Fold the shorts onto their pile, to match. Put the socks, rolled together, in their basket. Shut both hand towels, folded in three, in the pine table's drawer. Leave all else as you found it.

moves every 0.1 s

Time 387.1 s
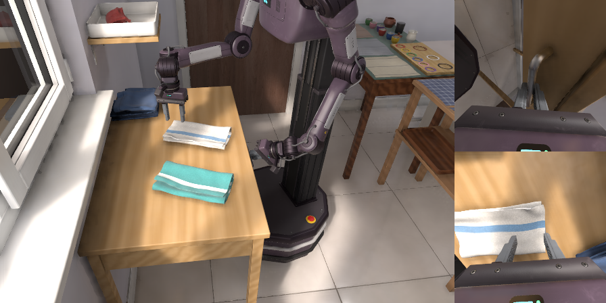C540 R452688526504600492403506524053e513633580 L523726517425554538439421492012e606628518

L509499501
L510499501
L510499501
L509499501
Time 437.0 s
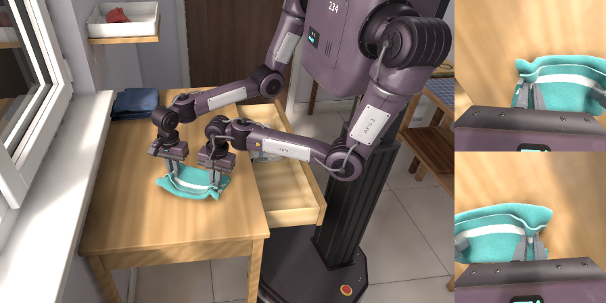C540 R458698459504600493405506531012e536632502 L493698447493600496405494531008e578637410

R503490501 L502490500
R504490500499501499500 L503489499500501501500
R504490500 L503489499500501501500
R504489500499501499500 L503489500500501502500
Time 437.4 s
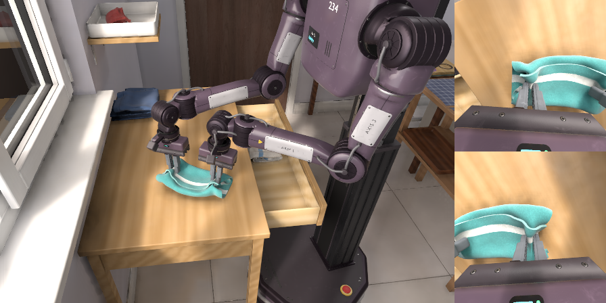C540 R459694459505600492406508532012e538633501 L494693447491600496406493533008e580637409

R504488501 L503489500
R503490501500501499500 L503491500499501501500
R503494501500501499500 L502493500
R502496501
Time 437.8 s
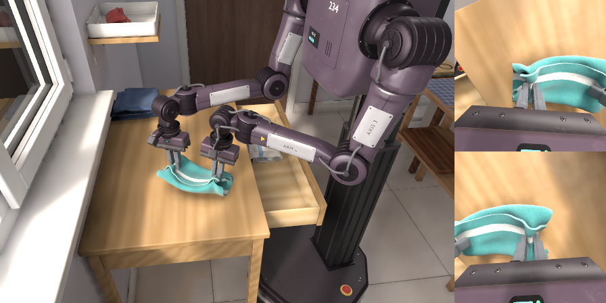C540 R460690459506599491406509533012e539633499 L494689447489599496406491534008e580637407

hold
hold
L501499500
hold
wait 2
